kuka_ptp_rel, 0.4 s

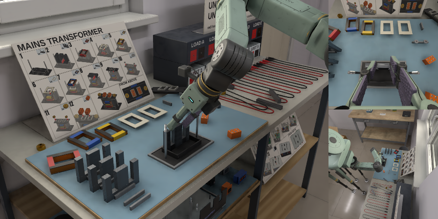R joints 19 109 -95 138 -109 94 128, 579 230 95, 58 -8 -81, -13 -99 0, 36. Torso joints 581. Base. Camera 168 894 512, 51 -74 -44, -83 -56 0

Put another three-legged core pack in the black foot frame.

PTP_REL {A1 0.23, A2 1.55, A3 3.76, A4 -1.42, A5 3.57, A6 0.84, A7 -2.06}
